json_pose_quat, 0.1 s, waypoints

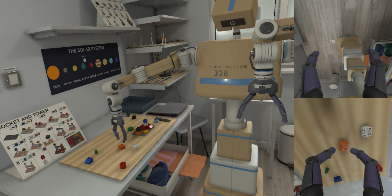R 374 -572 68, 0 1 -100, 34 94 1, 39, tips 0 -28 146, 0 27 146. L 392 121 280, 0 0 -100, 0 -100 0, 126, tips 0 75 146, 0 -74 147. Base. Camera 1194 103 591, -83 -48 -27, -47 88 -10
{"right": {"position": [0.374, -0.572, 0.068], "rotation": [0.002, -0.170, -0.985, -0.004], "gripper": 0.039, "thumb": [0.000, -0.028, 0.146], "index": [0.000, 0.027, 0.146]}, "left": {"position": [0.392, 0.121, 0.280], "rotation": [0.001, -1.000, 0.000, 0.001], "gripper": 0.126, "thumb": [0.000, 0.075, 0.146], "index": [0.000, -0.074, 0.147]}, "base": [0.000, 0.000, 0.000]}

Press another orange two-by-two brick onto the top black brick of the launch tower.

{"right": {"position": [0.379, -0.573, 0.066], "rotation": [0.000, -0.170, -0.985, 0.000], "thumb": [0.000, -0.027, 0.146]}, "left": {"position": [0.391, 0.120, 0.280], "rotation": [0.000, -1.000, 0.000, 0.001]}, "base": [-0.001, 0.000, 0.000]}
